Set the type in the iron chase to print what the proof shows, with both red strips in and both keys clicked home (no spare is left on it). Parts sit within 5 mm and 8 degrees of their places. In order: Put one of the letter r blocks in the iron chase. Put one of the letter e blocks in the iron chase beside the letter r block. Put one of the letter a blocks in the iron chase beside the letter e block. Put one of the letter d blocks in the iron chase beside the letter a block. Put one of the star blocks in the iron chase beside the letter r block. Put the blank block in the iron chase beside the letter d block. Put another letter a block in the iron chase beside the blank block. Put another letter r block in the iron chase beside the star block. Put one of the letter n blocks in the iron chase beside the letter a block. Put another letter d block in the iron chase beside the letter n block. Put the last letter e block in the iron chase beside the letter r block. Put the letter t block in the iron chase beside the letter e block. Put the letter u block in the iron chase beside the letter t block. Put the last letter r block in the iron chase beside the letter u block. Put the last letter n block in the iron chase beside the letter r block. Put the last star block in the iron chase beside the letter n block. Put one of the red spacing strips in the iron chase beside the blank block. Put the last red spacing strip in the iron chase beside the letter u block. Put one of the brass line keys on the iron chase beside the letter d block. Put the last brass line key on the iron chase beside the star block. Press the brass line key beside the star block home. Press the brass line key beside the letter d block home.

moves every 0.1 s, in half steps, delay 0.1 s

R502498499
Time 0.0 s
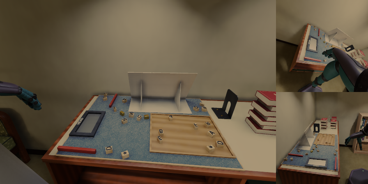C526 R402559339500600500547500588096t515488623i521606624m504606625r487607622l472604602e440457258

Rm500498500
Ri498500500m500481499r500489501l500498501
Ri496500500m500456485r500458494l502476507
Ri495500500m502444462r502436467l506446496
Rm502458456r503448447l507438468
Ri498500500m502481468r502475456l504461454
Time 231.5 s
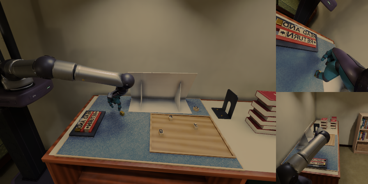C526 R466613433509599513422499562026t515518624i515575625m507544574r490541566l479539560e400540398

R533524524
hold
hold
hold
hold
R497516499500502500500
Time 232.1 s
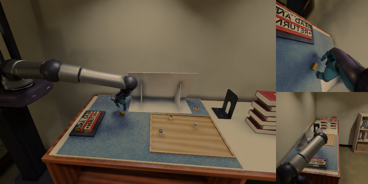C526 R473616438514598515426500568026t515518624i515575625m507544574r490541566l478539560e404545403

R499532498
R499542498500502500500
R499540498500502500500
R499528498
hold
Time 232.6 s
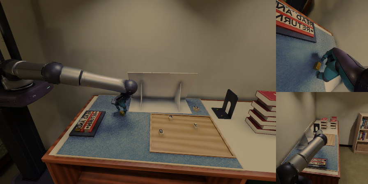C526 R473623438514598515427500569026t515518624i515575625m507544574r490541566l478539560e404548403

hold
R497498499
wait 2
Rt500504500i500496500
R497500499
Rt500504500
Rt500504500i500497500
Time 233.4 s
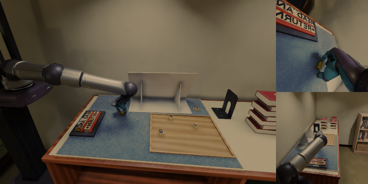C526 R473624437514598515428500569022t515520624i515572625m507544574r490541566l478539560e404549403

Ri500497500
Rt500503500i500497500
Rt500503500i500497500
Rt500503500i500497500
Rt500503500
R498494501t500499500i500501500
R498470501t500505499i500495499m500500499r500500499l500500499
R497442499t500511497i501488497m500500497r500500497l501500497
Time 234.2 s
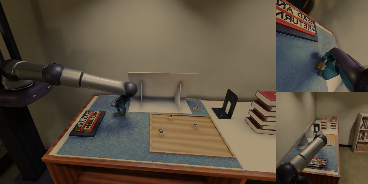C526 R473625437514598515428500569015t515526624i516568625m507544574r490541566l478539560e404549403

R488428489502496499500t501517496i502484496e489464483
R472434475500490500500t501514496i502487496m500500497r500500497l501501497e481464472
R446456447500478500500t501509498i501492498m500500497r500500497l501501497
R420474421500466500500t499493504i498507504m499500503r500500503l500500503
R399490401500456500500t499493504i498507504
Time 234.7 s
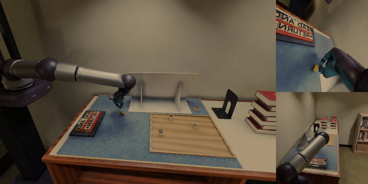C526 R469613434514598516424500565000t516541620i517553621m507544570r490541562l479540556e401542398

R389494393500452500500t499496503i499504503
R386498388501450502500t500503501i500497501
R386500388501448502500t500506500i501495500m500500501
R387500390499450503500t500506500i501494500e431470442
R392504396498452501500t500505500i501494500e432474447
